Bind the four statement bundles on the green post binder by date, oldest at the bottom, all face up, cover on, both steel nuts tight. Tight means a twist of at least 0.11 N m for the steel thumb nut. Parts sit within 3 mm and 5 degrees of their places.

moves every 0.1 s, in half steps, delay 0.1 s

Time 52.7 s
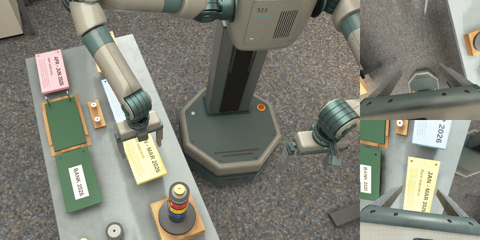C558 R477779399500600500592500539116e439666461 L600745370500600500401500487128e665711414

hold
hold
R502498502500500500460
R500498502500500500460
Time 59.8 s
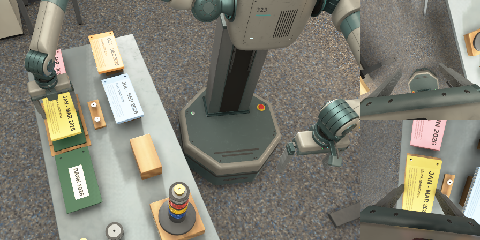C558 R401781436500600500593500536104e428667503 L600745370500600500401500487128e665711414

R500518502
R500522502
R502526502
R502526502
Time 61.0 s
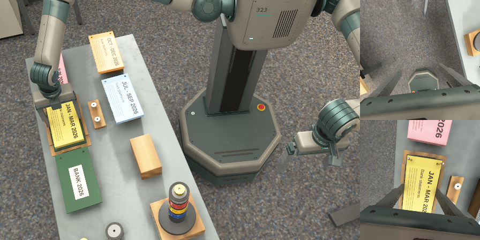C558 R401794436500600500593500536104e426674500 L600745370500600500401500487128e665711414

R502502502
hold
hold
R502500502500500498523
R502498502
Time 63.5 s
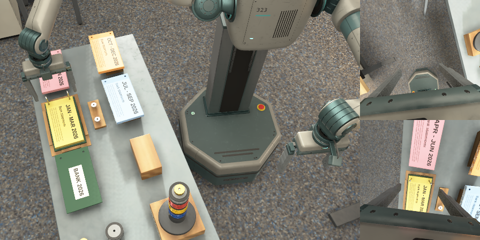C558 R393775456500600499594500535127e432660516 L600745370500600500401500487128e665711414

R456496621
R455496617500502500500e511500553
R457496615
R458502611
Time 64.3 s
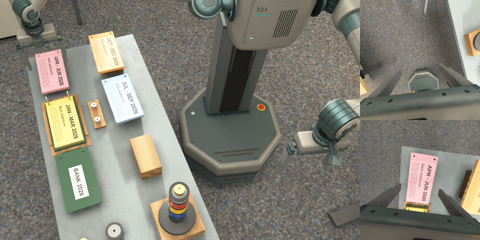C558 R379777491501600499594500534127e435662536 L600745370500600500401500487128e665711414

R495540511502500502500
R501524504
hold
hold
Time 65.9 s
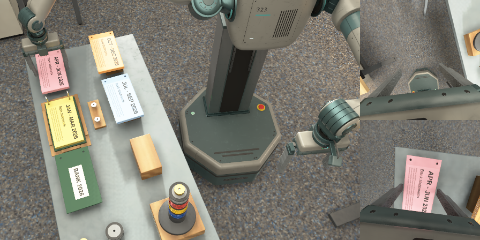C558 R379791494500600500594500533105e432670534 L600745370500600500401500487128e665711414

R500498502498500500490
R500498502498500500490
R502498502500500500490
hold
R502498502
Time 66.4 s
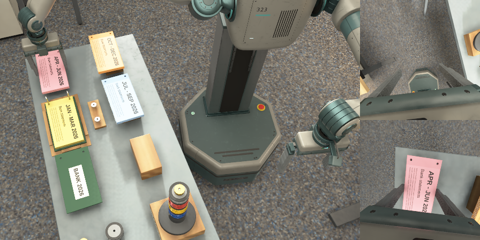C558 R378791494500600500594500533104e432670534 L600745370500600500401500487128e665711414

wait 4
R502490502
R502478502
R502456502e510476503
R502434502
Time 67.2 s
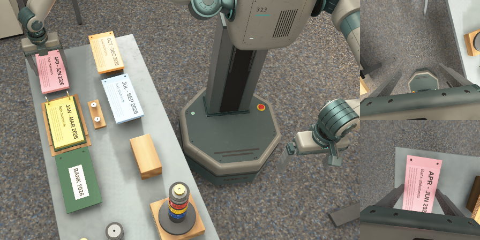C558 R379790494500600500594500533104e432669534 L600745370500600500401500487128e665711414

R504414499
R507406493
R518426465
R528454438498498500500e506472469
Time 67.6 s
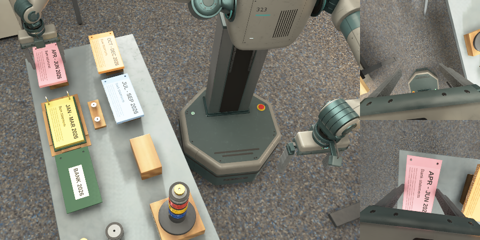C558 R379779494500600500594500533104e435663536 L600745370500600500401500487128e665711414

R537478412
R541490400
R544494393500498500500
R544496391
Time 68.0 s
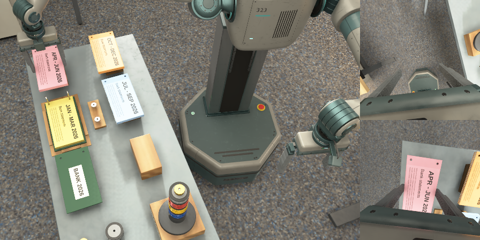C558 R384773482500600500594500534104e436658530 L600745370500600500401500487128e665712414

R544496393
R544498393
R546500393e483510434
R546500393498498500500
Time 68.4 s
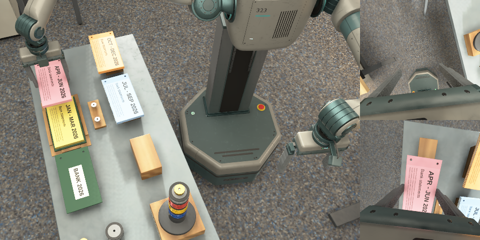C558 R390773464500600501594500534104e434658521 L600745370500600500401500487128e665712414

R544498391
R543500395
R536506410e486528439
R529516432
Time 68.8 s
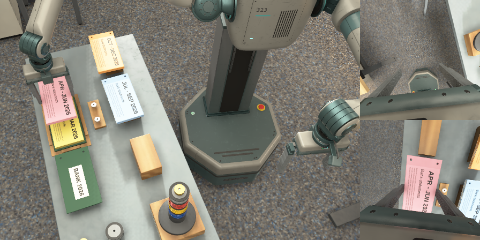C558 R397773446500600500594500535104e431661510 L600745370500600500401500487128e665711414

R518520457
R509520479
R505512491
hold
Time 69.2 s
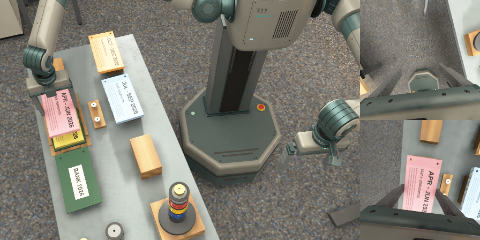C558 R401777436500600500594500535104e430664504 L600745370500600500401500487128e665712414

hold
R502496502500498500500
hold
hold
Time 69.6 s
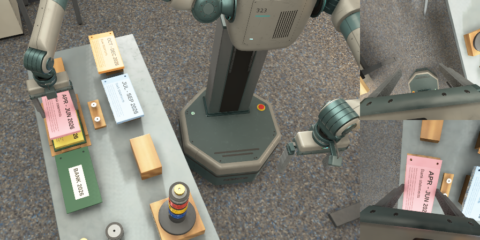C558 R401778436500600500594500535104e429665503 L600745370500600500401500487128e665712414

hold
R503500504
R503502504
R503506504
R503506504
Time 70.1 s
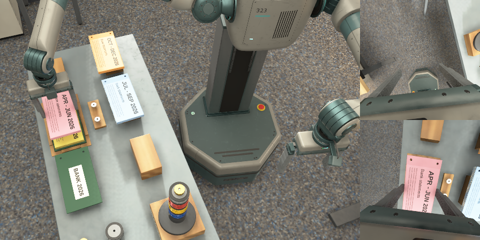C558 R401778436500600500593500536104e429665503 L600745370500600500401500487128e665712414

R500508502
R500506502
hold
hold
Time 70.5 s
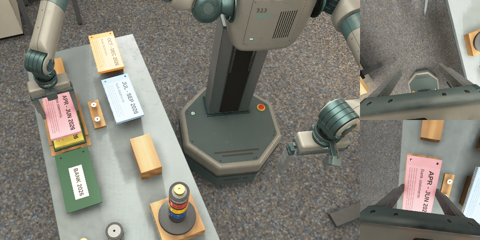C558 R401780436500600500593500536104e429666503 L600745370500600500401500487128e665712414

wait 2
R502498502
R500502502
R501508504
R503512504
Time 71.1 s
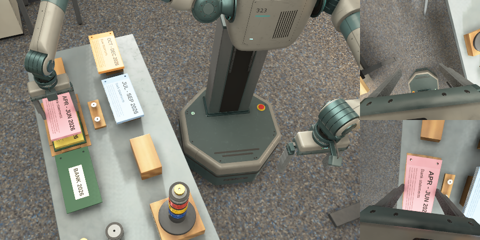C558 R401781436500600500593500536104e429667503 L600745370500600500401500487128e665712414

R503518504
R503522504
R503530504
R503530504
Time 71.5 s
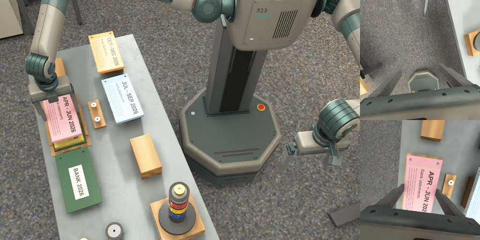C558 R401783436500600501593500536105e428668502 L600745370500600500401500487128e665712414

R503530504
R502528502
R502532502
R502536502
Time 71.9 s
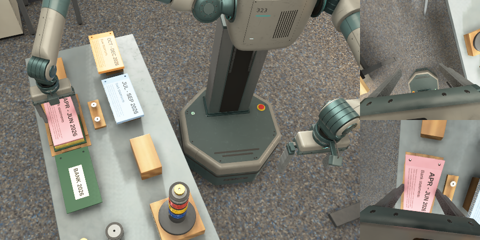C558 R401786436500600500593500536104e427670501 L601745370500600500401500487128e665712414

R504540501
R504540501
hold
hold
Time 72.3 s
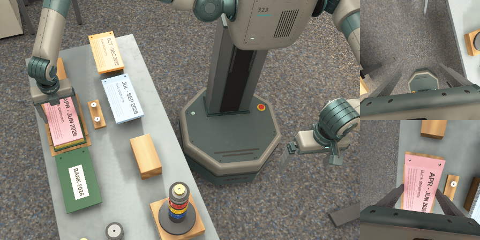C558 R401788436500600500593500536105e427671500 L601745371500600500401500487128e664712414

hold
hold
R504518503
R504512503
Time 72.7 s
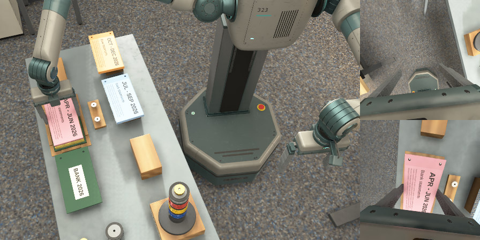C558 R401789436499600500593501536104e427672500 L601745370500600500401500487128e664712414

R503506504
R503500504500500500500
R503496504498500500500
R504492501494500499500
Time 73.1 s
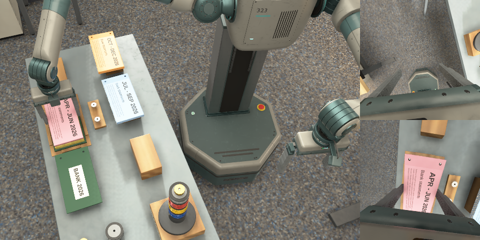C558 R401789436499600500593501536104e427671501 L600745370500600500401500487128e664712414

R504488501490500497500
R504484499485500496500
R504482499483500494500
R502480500481500492500e502494528
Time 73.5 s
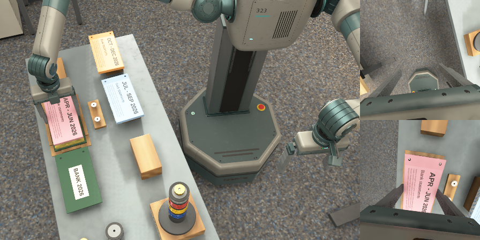C558 R401787436501600494593501536104e428670503 L600745370500600500401500487128e665712414

R502478500481500492500
R502478500483500494500
R502482500487500496500
R502486500490500497500
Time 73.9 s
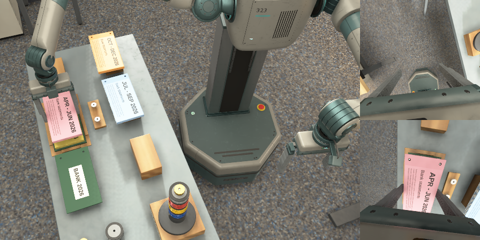C558 R401784435505599484593501536104e428668509 L600745370500600500401500487128e665712414

hold
hold
hold
hold
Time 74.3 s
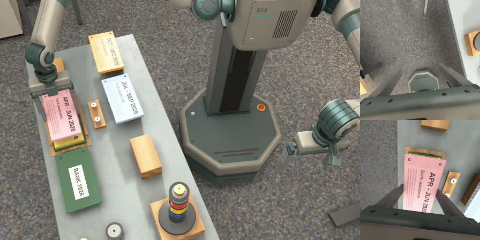C558 R401784435506598481593501536104e428668511 L600745370500600500401500487128e665712414

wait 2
R502498502
R501500504
R502504502
R502504502
R502504502
R502504502
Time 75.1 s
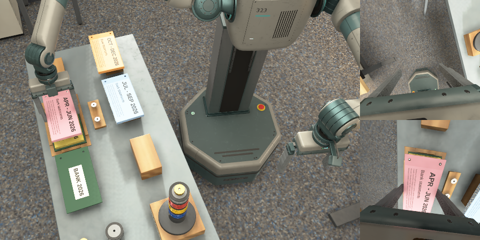C558 R401784435506598481593501536104e428669511 L600745370500600500401500487128e665712414

hold
R503502504
R501500504
hold
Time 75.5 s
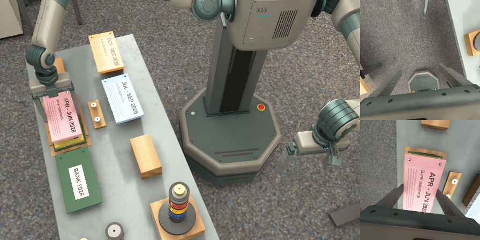C558 R401785435506598481593501536104e428669511 L600745370500600500401500487128e665712414

hold
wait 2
R502498502
R502500502
R502504502
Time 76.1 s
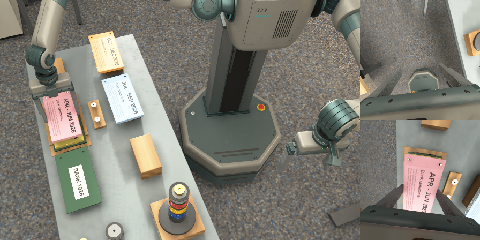C558 R401786435506598481593501536104e428669511 L600745370500600500401500487128e665712414

R500506502
R500508502
R502508502
R502510502
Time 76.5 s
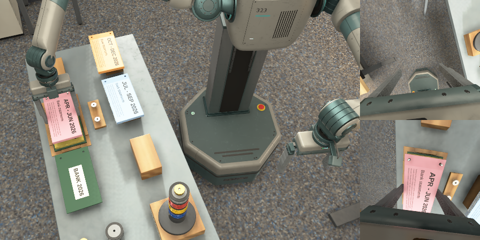C558 R401788435506598481593501536104e427670510 L600745370500600500401500487128e665712414

R502510502
R500510502
R500508502
R500508502
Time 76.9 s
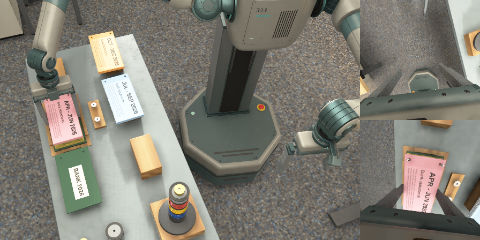C558 R401790435506598481593501536104e427672510 L600745370500600500401500487128e665712414

hold
R502502502
hold
hold
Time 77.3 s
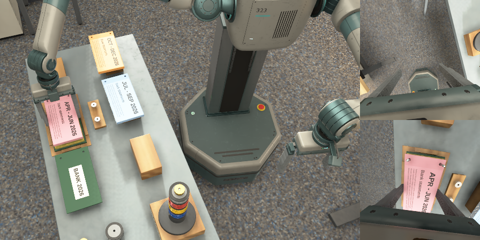C558 R401791435506598481593501536104e427672509 L600745370500600500401500487128e665712414

hold
R503500504
R503502504
R503504504
R502502502
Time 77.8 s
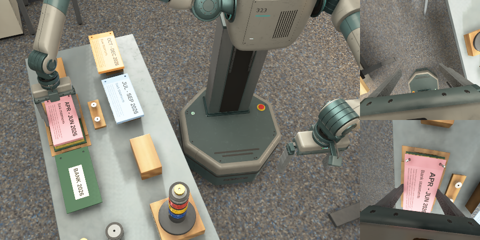C558 R401792435506598481593501536104e427673509 L600745370500600500401500487128e665712414

R502500502
hold
R502498502500500498500
hold
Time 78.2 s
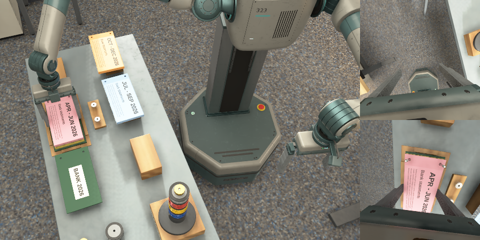C558 R401793435506598481593501536104e426673509 L600745370500600500401500487128e665712414

hold
hold
R502498502500500500523
hold
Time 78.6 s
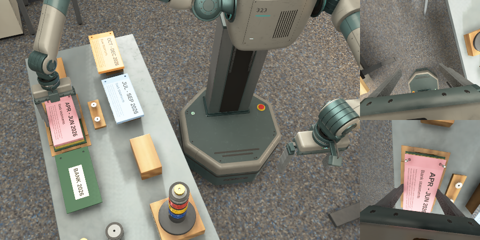C558 R401792435506598480593501535109e426673509 L600745370500600500401500487128e665712414

hold
R501498504
hold
hold
hold
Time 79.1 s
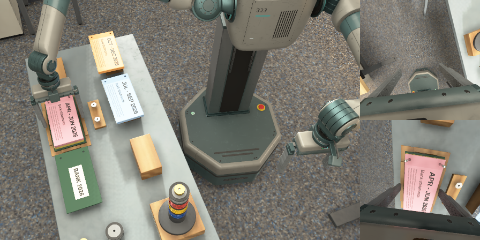C558 R401793435507598481593501536127e426673509 L600745370500600500401500487128e665712414

R502488502
R502476502
R503454504
R503432506502500500500
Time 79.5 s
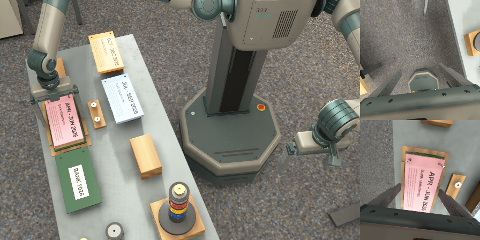C558 R401791435506598481593501535127e427673509 L600745370500600500401500487128e665712414

R507412509504500501500
R516404512508500503500
R541422523511498505500e527436506
R569448531513498504500
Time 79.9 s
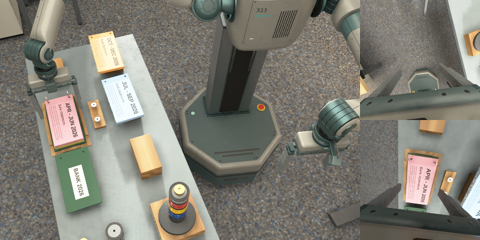C558 R403778437505598483593501536127e429666513 L600745370500600500401500487128e665712414

R596472540513498504500
R613486543513498504500
R621492548512498502500e538432485
R624494550512498502500
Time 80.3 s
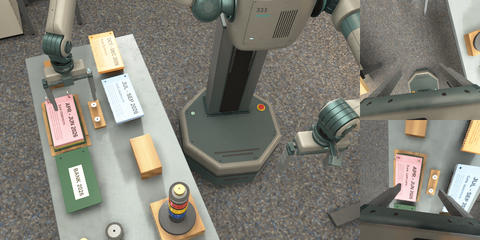C558 R417773442502600490593501537127e435654513 L600745370500600500401500487128e665711414

R621494548512500502500
R617494547512500502500
R617494547
R615496545506498501500e538450465
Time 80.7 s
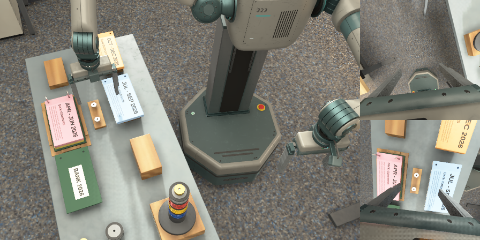C558 R437772450500600498593501537127e442643509 L600745370500600500401500487128e665712414

R600504539504498499500
R579514532
R551522521
R528522512
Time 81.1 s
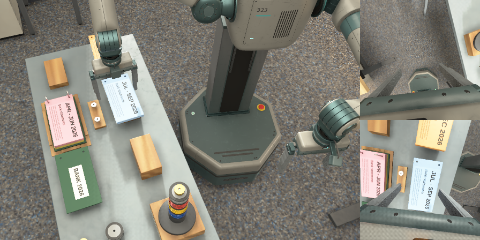C558 R452774456499600500593501538127e448635504 L600745370500600500401500487128e665711414

hold
R507506505
hold
hold
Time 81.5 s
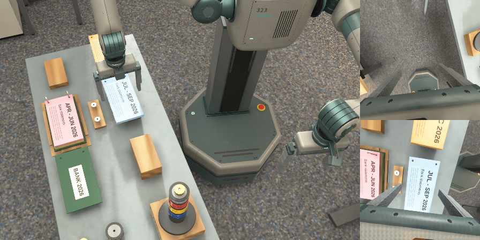C558 R454776457500600500593500538127e447636501 L600745370500600500401500487128e664711414

hold
hold
R500510500500500500494
R502522502500500500488
R502530502e485520466
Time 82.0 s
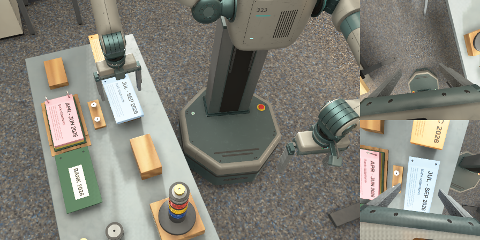C558 R454777457500600500593500538123e447636501 L600745370500600500401500487128e665711414

R502530502
R502522502
hold
hold
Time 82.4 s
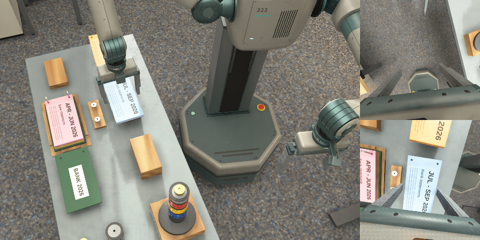C558 R454782457500600500593500538115e445639496 L600745370500600500401500487128e665711414

R502498502500500500460
R502498502500500500460
R500498502500500500460
R500498502500500500490
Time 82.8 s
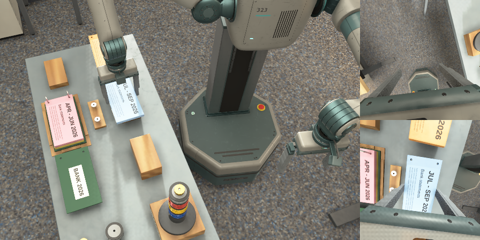C558 R455782457501600500593499538104e445639496 L600745370500600500401500487128e665711414

R500498502500500500490
R500498502500500500490
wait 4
R502490502
R502480502
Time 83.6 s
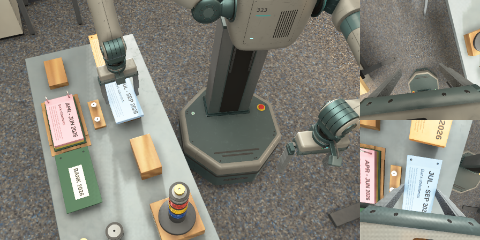C558 R454782457501600500593499538104e445639496 L600745370500600500401500487128e665711414

R502460502
R496446501
R475446491
R449458481
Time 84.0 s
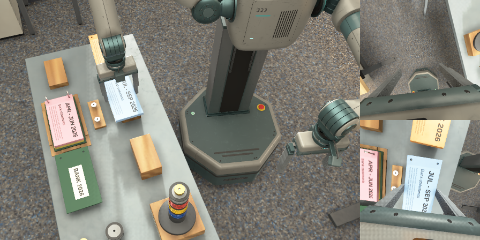C558 R454778456501600500593499538104e447636499 L600745370500600500401500487128e665711414

R424476472500502500500
R407490466
R398496463
R396498461e466546499
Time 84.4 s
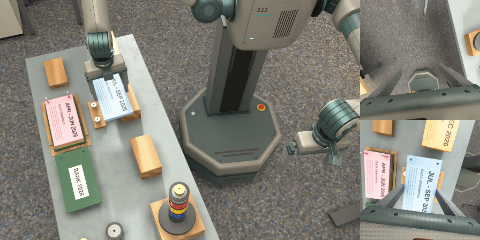C558 R443773452501600501593499537104e445639506 L600745370500600500401500487128e664711414

R396496459
R396496459498502502500
R396496459
R396500461
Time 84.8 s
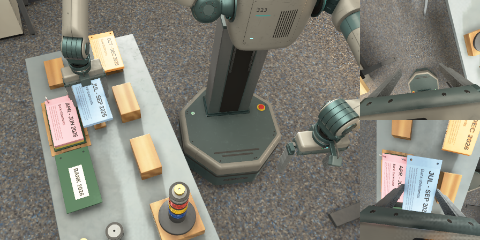C558 R426773445501600501593499537104e439647506 L600745370500600500401500487128e665711414

R396500463
R400502465e470556472
R417510471
R441518480
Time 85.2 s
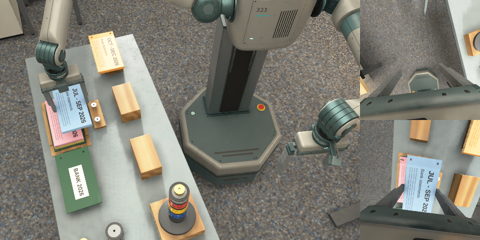C558 R409773439501600500593499536104e433656504 L600745370500600500401500487128e665711414

R464524489
R483522496
R494514501
hold
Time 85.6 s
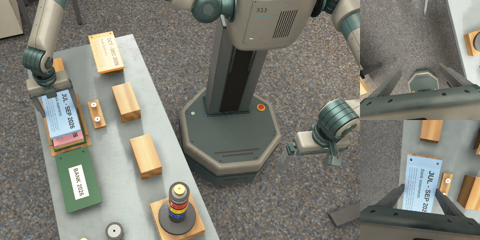C558 R401777436501600500593499536104e431662501 L600745370500600500401500487128e665711414

hold
hold
R502498502
hold
R502502502
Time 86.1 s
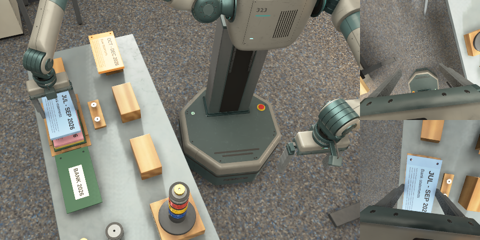C558 R401779436500600500593500536104e430663501 L600745370500600500401500487128e665711414

R500502502
R500504502
R500504502
R503506504
